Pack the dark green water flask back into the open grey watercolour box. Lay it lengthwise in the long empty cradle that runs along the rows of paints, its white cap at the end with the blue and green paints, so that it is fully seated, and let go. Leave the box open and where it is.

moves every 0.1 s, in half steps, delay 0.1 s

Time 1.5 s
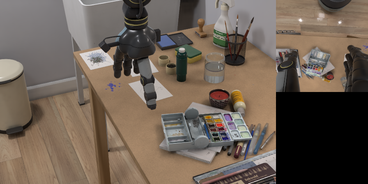C533 R492668518499600500464500593152t500408676i530590678m500590678r470590678e406523502

hold
Ri500503499r500503499
Ri500513494r500513494
Ri500520490r500520490
Ri500528482r500528482
Ri500522485r500522485
Ri500515489r500515489
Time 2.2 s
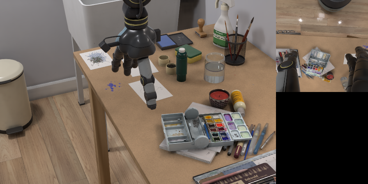C533 R492668518499600500464500593152t500407676i530613666m500590678r470613666e406523502

Ri500507494r500507494
hold
Ri500501499r500501499
R502502511500502496500t500504500m500497500
R505504529502504489500t500507500m500493500
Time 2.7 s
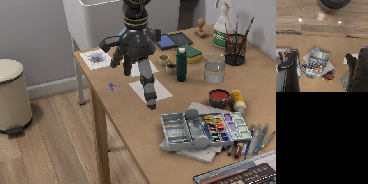C533 R492668518500600500464500593152t500407676i530621660m500590678r470621660e406523502

R504502553502504485500t500510500m500490500
R504502569504506479500t500511500m500490500
R505502584505508474500t500510499m500490499
R505506596507510471500t500508499m500489499
R506506594507510471500t500507499m500489499
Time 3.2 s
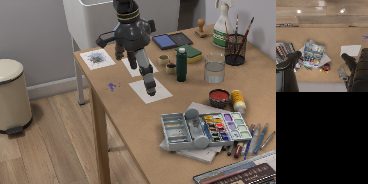C533 R494669535517598502470503595129t500422676i530623659m500575678r470623659e403521510

R504506583505508474500t500506500m500490500
R500506574505506477500t500506500m500490500
R500508567504506479500t500507500m500489500
R502506560503506481500t500508500m500488500
R501506558502504482500t500509500m500488500
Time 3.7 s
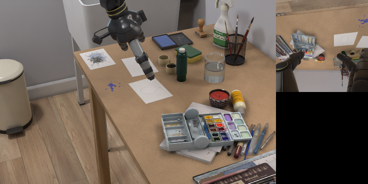C533 R496671555538592505478504597105t500431676i530623659m500559678r470623659e397520528

R500506555502504482500t500509500m500494500
R500508555502506482500t500509500m500495500
R502508556504506483500t500509500m500497500
R503508554505506482500t500509500
R504508553503506481500t500509500
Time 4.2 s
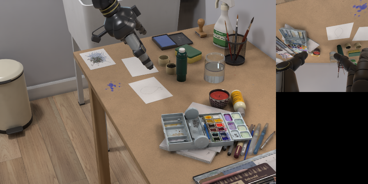C533 R497673570551586506483504599083t500442676i530623659m500549678r470623659e390524549

R501510558503506481500t500503500i500501499m500490500r500501499
R502512560502506482500i500502498m500499500r500502498
R504512557501506479500t500502500e450552601
R505516567502506478500t500503500i500503497r500503497e447564606
R505524577503508473500e440582616
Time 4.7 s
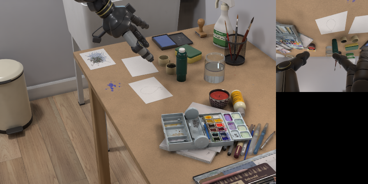C533 R498675585565576505489503599075t500448676i530622659m500546678r470622659e379534573

R510530585504510472500e439596618
R515536581505510470500i500504496r500504496e448606607
R523540572505508474500e463606588
R531548555501504484500e488598563
R536550537
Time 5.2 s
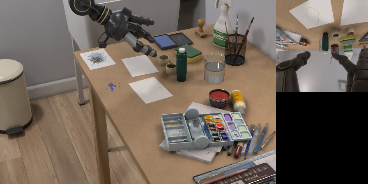C533 R502684606580560502498500600074t500450676i530622659m500547678r470622659e367557599

R539546518499500497500
R533536504
R519518500
hold
hold
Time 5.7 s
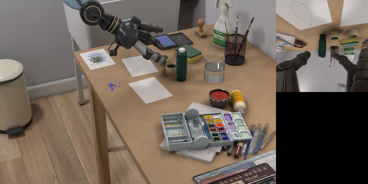C533 R510692610581558501498500600074t500450676i530622659m500547678r470622659e370572605

hold
R512510503500506500500t500503500i500503497m500497501r500503497
R523520505500514500500t500505500m500495501
R527526510500516500500m500495500
R525520509500516500500t500501500i500503497m500498500r500503497
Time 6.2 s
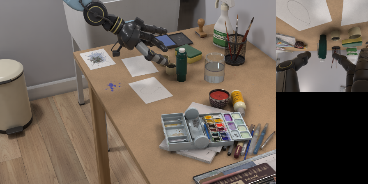C533 R513695610581558496504500600068t500453676i530622660m500544678r470621660e368579609

R525516506501516498500t500506499i500502499m500492498r500502498
R523516508499514497500t500502500i500503497m500499500r500503497
R525518506498514499500i500504497m500501500r500505496
R529520499498516499500m500503501
R535524497500518500500
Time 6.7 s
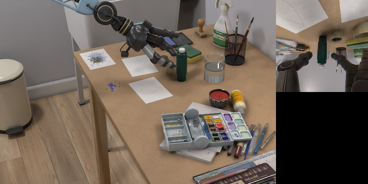C533 R520699612580558485518500598062t500456676i530625657m500541678r470622659e359610618

R534524495501512498500r500501499
R530520493
R518512495
hold
R500500500500500500500
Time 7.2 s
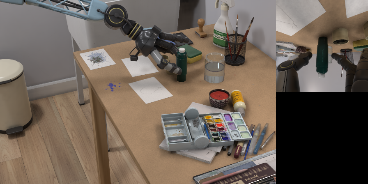C533 R527705611579558479525500597063t500456676i530624658m500542678r470625657e362628617

hold
hold
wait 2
Rt500503500m500497500
Rt500505500m500495500
Rt500505500m500495500
